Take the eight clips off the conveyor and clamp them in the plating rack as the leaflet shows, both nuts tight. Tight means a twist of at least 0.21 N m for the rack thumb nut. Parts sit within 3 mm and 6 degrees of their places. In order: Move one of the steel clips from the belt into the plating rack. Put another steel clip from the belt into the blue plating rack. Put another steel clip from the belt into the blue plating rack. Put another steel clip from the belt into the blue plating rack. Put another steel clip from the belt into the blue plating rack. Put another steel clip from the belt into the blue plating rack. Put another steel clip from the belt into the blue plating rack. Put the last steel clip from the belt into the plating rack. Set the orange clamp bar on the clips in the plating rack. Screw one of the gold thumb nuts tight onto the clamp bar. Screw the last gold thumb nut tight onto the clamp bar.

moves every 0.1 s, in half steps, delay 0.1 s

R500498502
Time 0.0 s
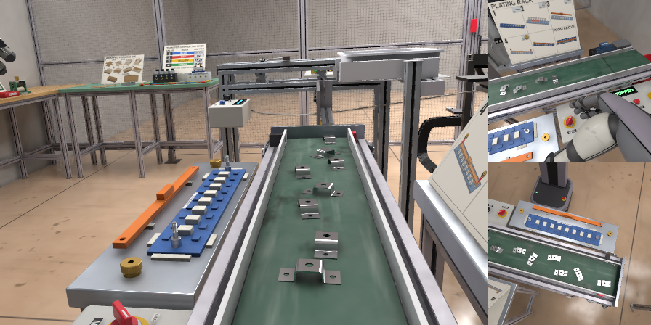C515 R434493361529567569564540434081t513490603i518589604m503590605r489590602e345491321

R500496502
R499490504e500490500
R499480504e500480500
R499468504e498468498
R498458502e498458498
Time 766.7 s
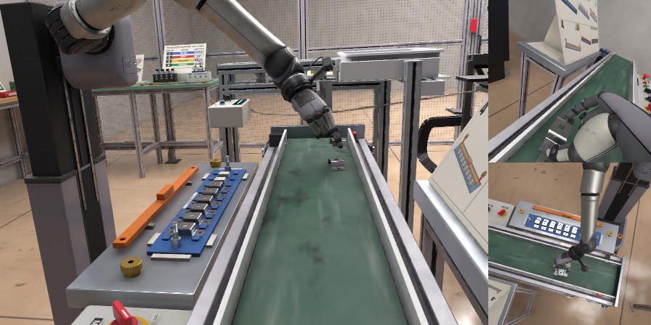C515 R542544453548588500499500400031t513510605i512570605m505538553r491536547e461461473

hold
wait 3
R499496504
hold
hold
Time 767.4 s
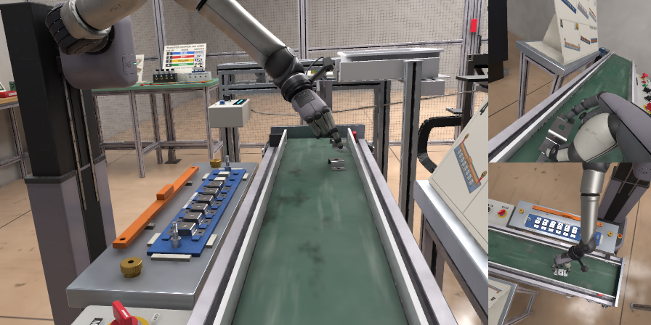C515 R542544452548588499499500400031t513510605i512570605m505538553r491536547e461461473

hold
hold
R496496501501498502500
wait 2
R499498502
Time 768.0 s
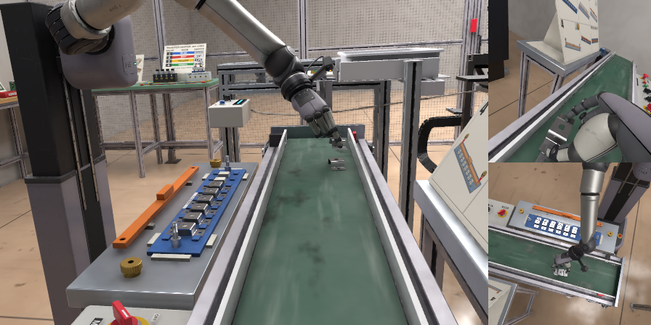C515 R542544452547588500499500400031t513510605i512570605m505538553r491536547e461461473

hold
hold
R499498502499500498500
hold
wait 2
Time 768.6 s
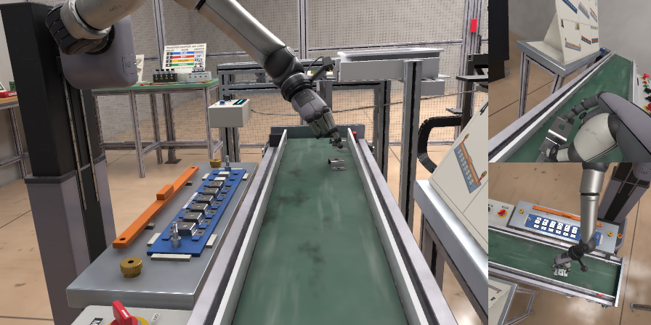C515 R542544452548588500499500400031t513510605i512570605m505538553r491536547e461461473

R499498504500502500500
hold
hold
hold
hold
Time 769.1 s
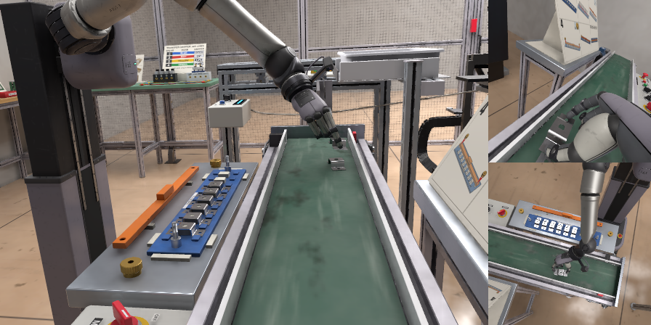C515 R542544453548588500499500400031t513510605i512570605m505538553r491536547e461461473

R498496501498498501500
hold
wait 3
R499498502499502498500
hold
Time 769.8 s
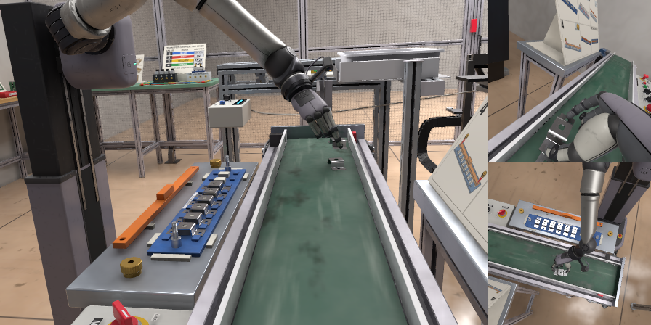C515 R542544452548588499499500400031t513510605i512570605m505538553r491536547e461461473

hold
hold
R499496502500498500500
hold
R497496503
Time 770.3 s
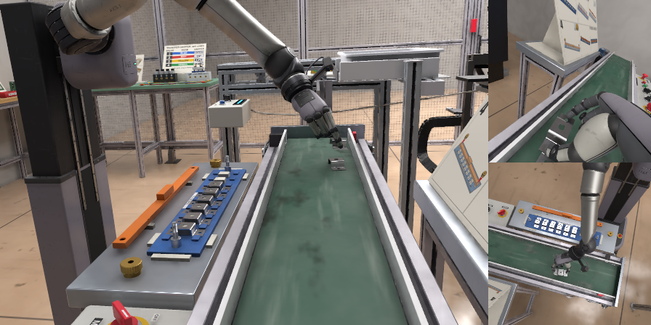C515 R542544452548588499499499400031t513510605i512570605m505538553r491536547e461461474

R497498503500498500500
hold
R499498502
hold
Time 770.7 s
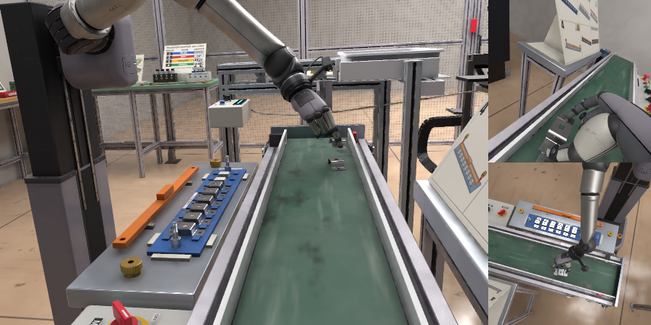C515 R542544452548588500500500400031t513510605i512570605m505538553r491536547e461461473

hold
R499498502500502500500
R499498502500504500500
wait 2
R501496502500500500500
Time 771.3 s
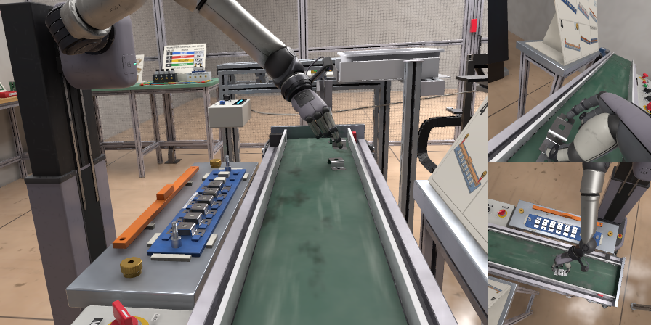C515 R542544452548588499499500400031t513510605i512570605m505538553r491536547e461461473

hold
hold
R497498503500502500500
hold
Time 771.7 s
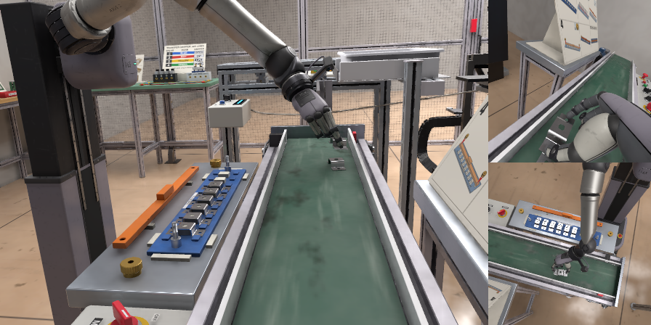C515 R542544452548588499499500400031t513510605i512570605m505538553r491536547e461461473

hold
hold
R499498502500498500500
R499498502500496500500
hold
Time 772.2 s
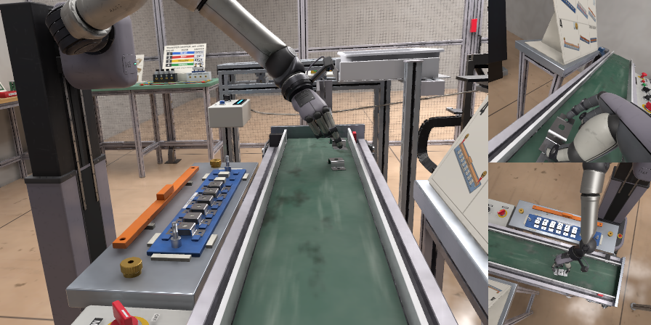C515 R542544452548588499498500400031t513510605i512570605m505538553r491536547e461461474

hold
hold
R499496502
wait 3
R499496502498502501500
hold
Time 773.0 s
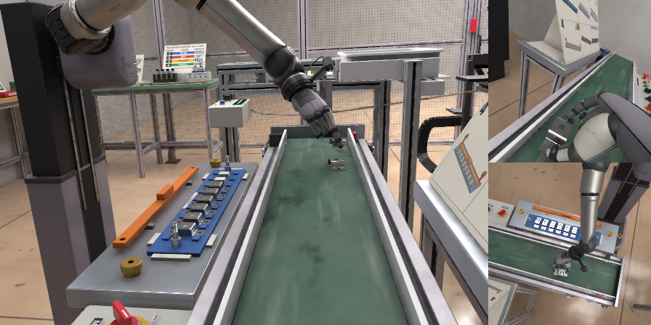C515 R542544452548588500499500400031t513510605i512570605m505538553r491536547e461461473

hold
R499498502
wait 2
R499498502499498498500
R497498503501496498500
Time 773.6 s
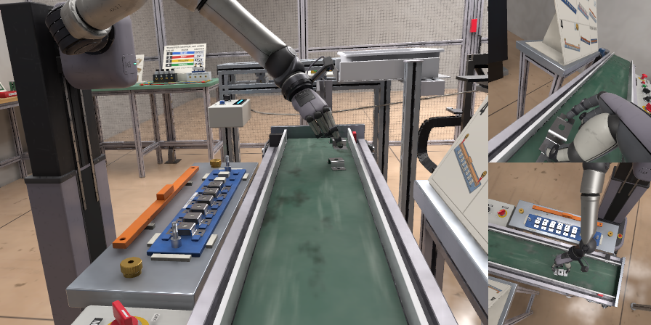C515 R542544452547588499499499400031t513510605i512570605m505538553r491536547e461461474

hold
R496498501500498500500
hold
R499498502
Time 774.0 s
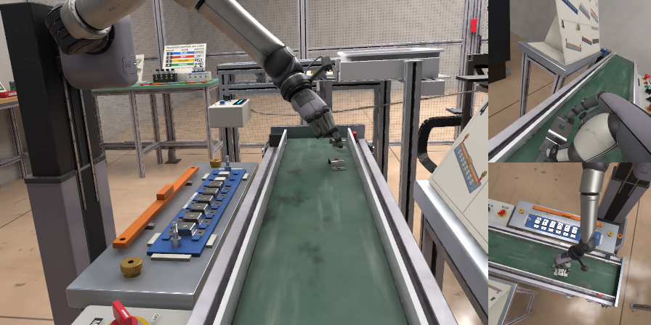C515 R542544452548588500500500400031t513510605i512570605m505538553r491536547e461461473

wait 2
R499496502500502500500
hold
R499498504500502500500
hold
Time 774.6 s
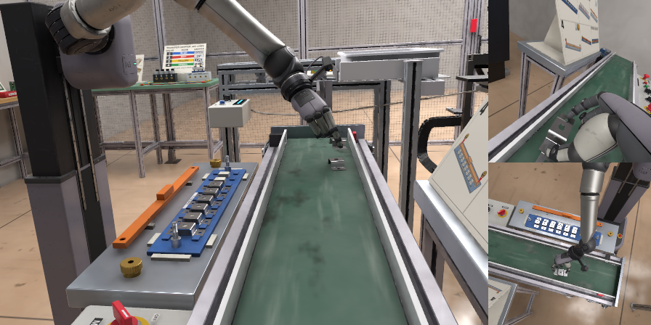C515 R542544452548588500500500400031t513510605i512570605m505538553r491536547e461461473

hold
hold
hold
R498496501
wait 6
R499498504500502500500
hold
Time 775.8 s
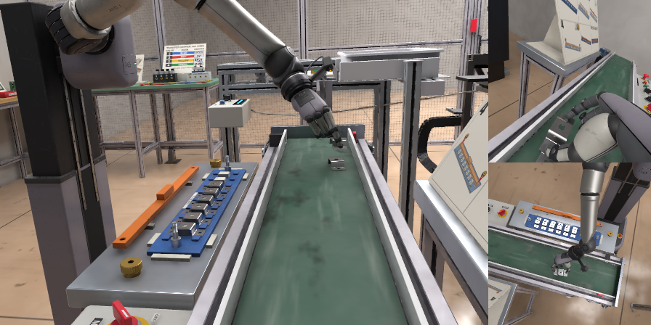C515 R542544452548588500499500400031t513510605i512570605m505538553r491536547e461461473

hold
hold
hold
R498498501
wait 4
R497496503
hold
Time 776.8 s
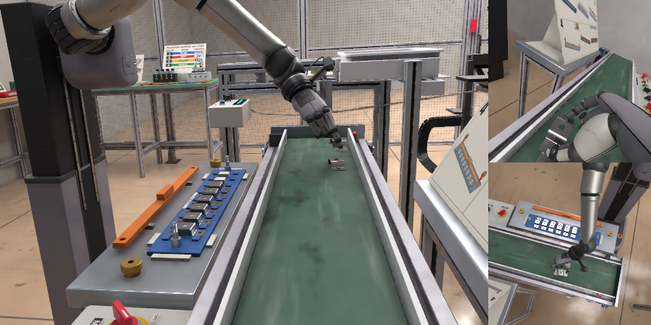C515 R542544452548588499499500400031t513510605i512570605m505538553r491536547e461461473

hold
hold
R501498502
hold
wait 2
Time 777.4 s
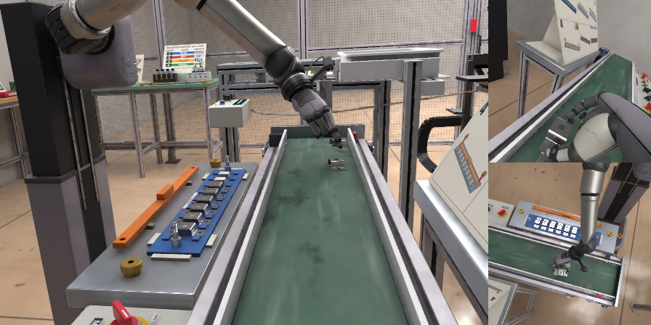C515 R542544452548588499498500400031t513510605i512570605m505538553r491536547e461461473

hold
hold
R497496503498498499500
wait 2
R499498502500500500500
